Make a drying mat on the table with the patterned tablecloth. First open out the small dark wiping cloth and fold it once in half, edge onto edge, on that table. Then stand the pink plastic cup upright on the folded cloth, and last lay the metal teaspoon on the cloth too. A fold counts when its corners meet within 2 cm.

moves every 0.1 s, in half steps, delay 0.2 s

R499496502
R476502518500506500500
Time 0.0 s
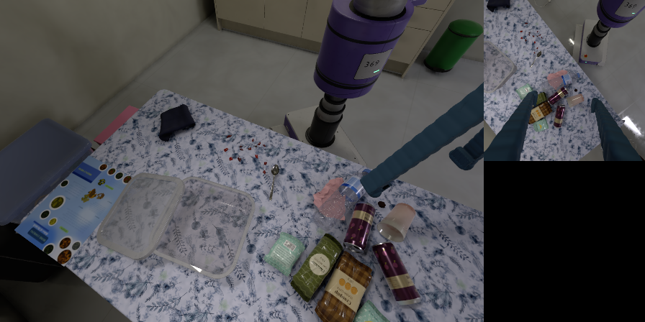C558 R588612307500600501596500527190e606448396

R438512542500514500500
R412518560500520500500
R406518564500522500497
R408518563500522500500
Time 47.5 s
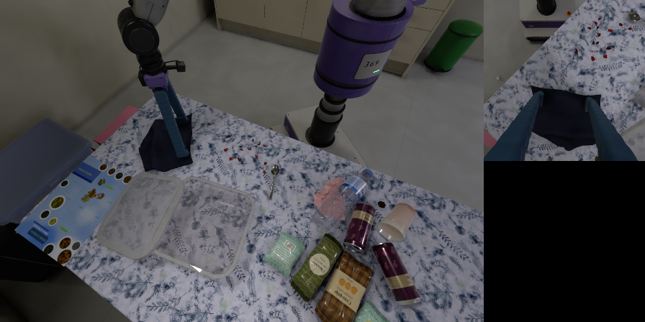C558 R433679392500600500514500401149e506500426

R537502500500504500500
R542502497
R542502497499502497500
R541502499499504497500
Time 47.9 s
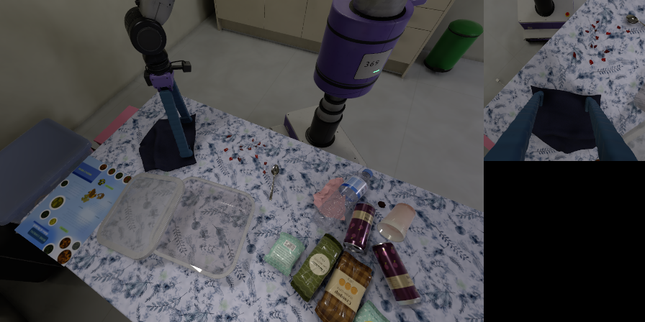C558 R440679392499600500513500401150e509495425

R541504499
R541502499501504498500
R541502499
R541502499499504497500
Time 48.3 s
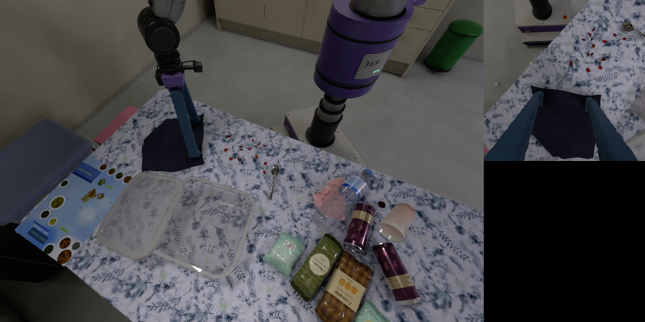C558 R448679391499600500510500400150e512491424

R541502499
R541502499500504500500
R542504497
R541502499499504497500
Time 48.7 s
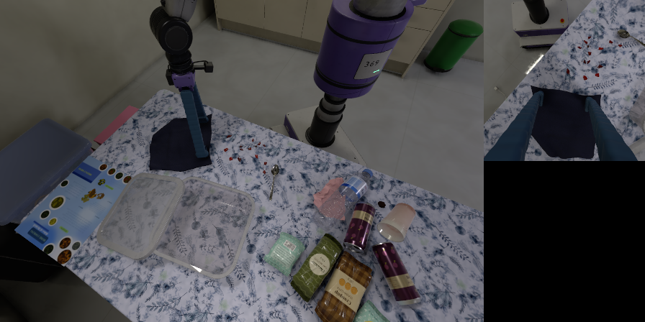C558 R456679391499600500507500400150e515487423

R532502500
R517502500
hold
hold
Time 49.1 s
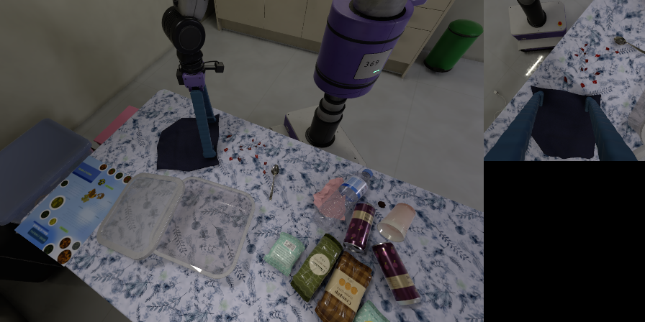C558 R462679391499600500506500400150e518485422

hold
R497470503500498500500
R486442509500492500490
R460442521498478499500
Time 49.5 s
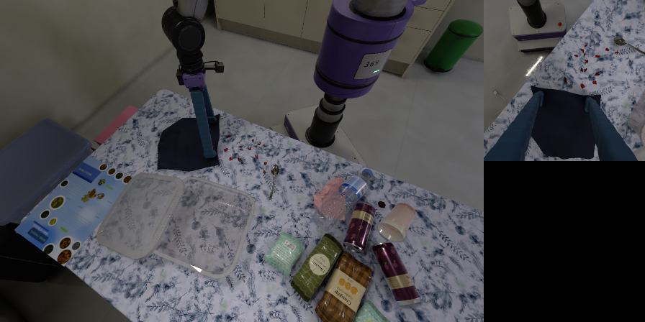C558 R462677391500600500506500400149e518483422

R434466530499464497480
R421480535501458498500
R420480535502456501490
R420482535501456503500
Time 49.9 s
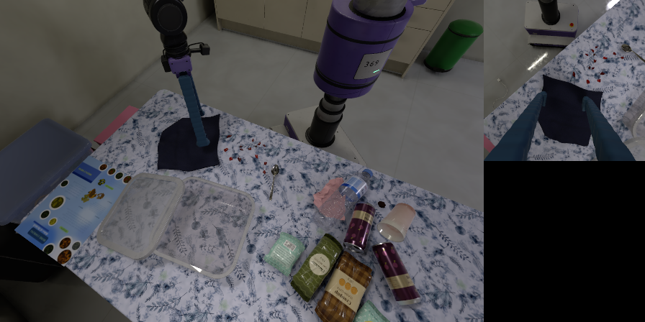C558 R449668396501600499529499404129e515483429

R417484536501456503491
R419482537499456502500
R424484534499458502500
R453490522501474503500
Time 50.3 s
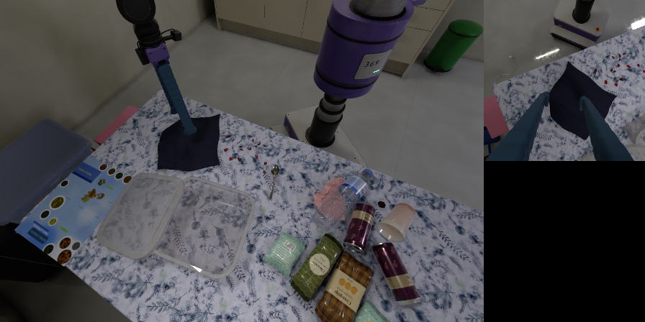C558 R432664404502600499560499420110e508490436

hold
hold
hold
R486520507499496502460
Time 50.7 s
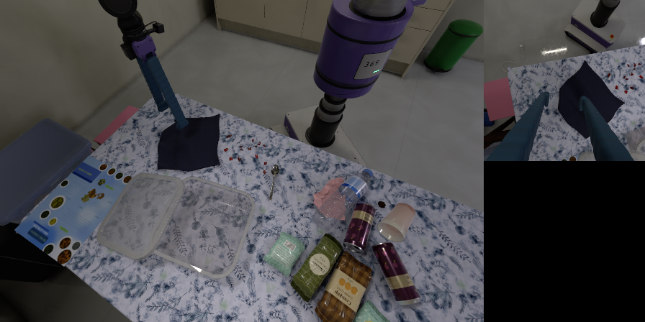C558 R426663407501600500569499427110e505492437

R474542511500492500460
R478554511500496500460
R490546504499498502460
R499524502499500502469
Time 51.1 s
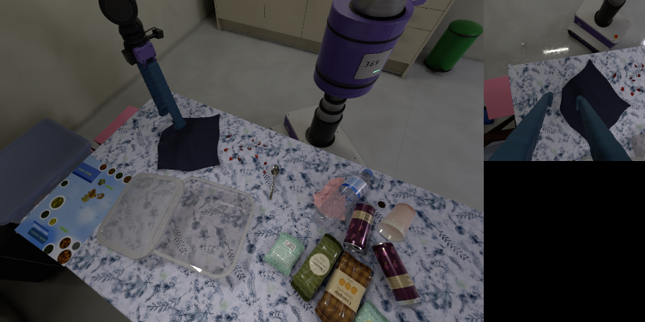C558 R422672408502600500571499430067e501499438

hold
hold
hold
hold
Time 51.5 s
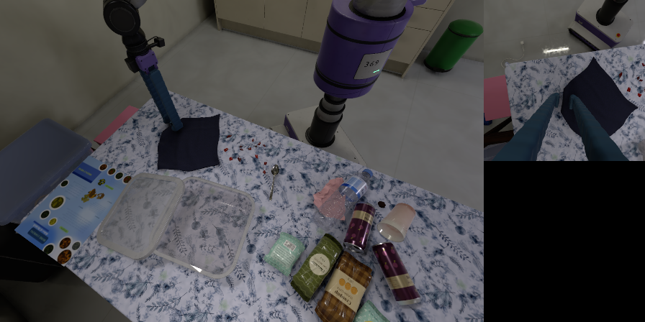C558 R422675409501600500571499430036e500501438

R500504500
R500506500
R500510500
R500510500
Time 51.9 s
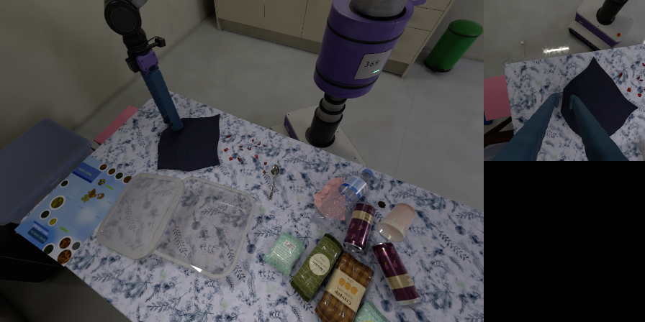C558 R422676409501600500571499430036e500502437

R500510500
R500496500
hold
hold
